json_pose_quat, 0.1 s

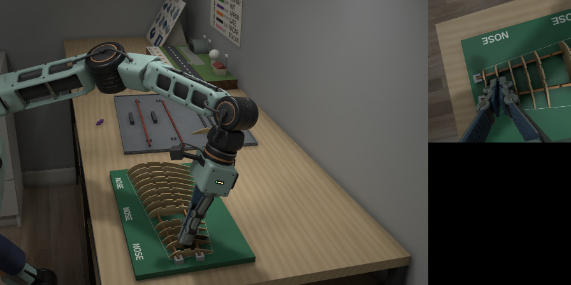R 483 -353 901, -34 0 -94, 0 100 0, 2. Base. Camera 253 -1248 1537, 27 87 -42, 96 -29 3
{"arm": {"position": [0.483, -0.353, 0.901], "rotation": [0.170, 0.002, -0.985, 0.000], "gripper": 0.002}, "base": [0.000, 0.000, 0.000]}

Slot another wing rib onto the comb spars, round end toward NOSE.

{"arm": {"position": [0.483, -0.353, 0.897], "rotation": [0.170, 0.002, -0.986, 0.000], "gripper": 0.000}}
